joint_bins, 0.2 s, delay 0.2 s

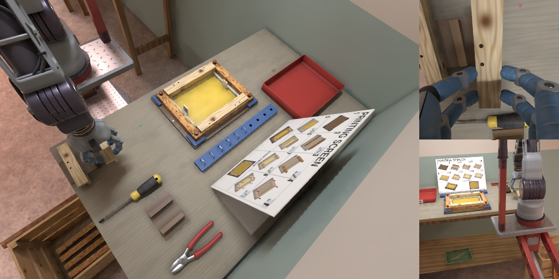R joints 8 18 130 0 33 -93, 691 -56 904, 0 0 -100, 9 100 0, 27, tips 18 -21 146, 18 22 146, -18 22 146, -18 -22 146. Torso joints 380. Base. Camera 1036 -15 1505, -27 35 -90, 65 75 10

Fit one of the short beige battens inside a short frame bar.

113 129 125 130 129 139 24 128 129 128 128 126 127 128 126 127 128 130 128 128 128 128 128
